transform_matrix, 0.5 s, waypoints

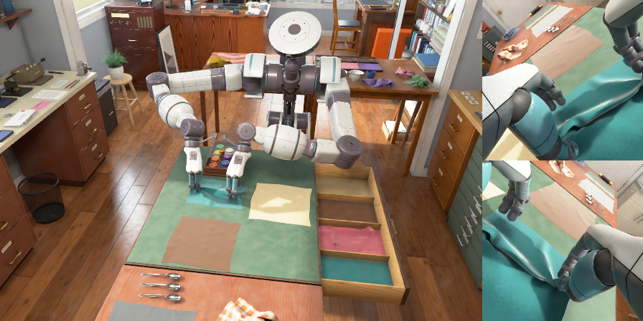R 686 -371 842, -1 0 -100, 99 12 -1, 0, tips 22 57 150, 25 74 154, 6 65 151. L 697 -202 844, 1 0 -100, -100 10 -1, 70, tips 21 -13 153, 30 -103 155, 5 -104 155. Base. Camera 1984 13 1849, -83 -12 -55, -14 99 0
right matrix: -0.118 0.993 -0.014 0.686 0.993 0.118 0.000 -0.371 0.001 -0.014 -1.000 0.842; gripper: 0.000; thumb: 0.022 0.057 0.150; index: 0.025 0.074 0.154; middle: 0.006 0.065 0.151
left matrix: -0.097 -0.995 0.009 0.697 -0.995 0.097 0.001 -0.202 -0.002 -0.009 -1.000 0.844; gripper: 0.070; thumb: 0.021 -0.013 0.153; index: 0.030 -0.103 0.155; middle: 0.005 -0.104 0.155
base: 0.000 0.000 0.000

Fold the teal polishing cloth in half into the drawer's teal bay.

right thumb: 0.027 0.084 0.137; index: 0.029 0.047 0.144; middle: 0.007 0.061 0.149
left matrix: -0.097 -0.995 0.009 0.697 -0.995 0.097 0.002 -0.202 -0.002 -0.009 -1.000 0.826; thumb: 0.021 -0.013 0.154; middle: 0.006 -0.104 0.155
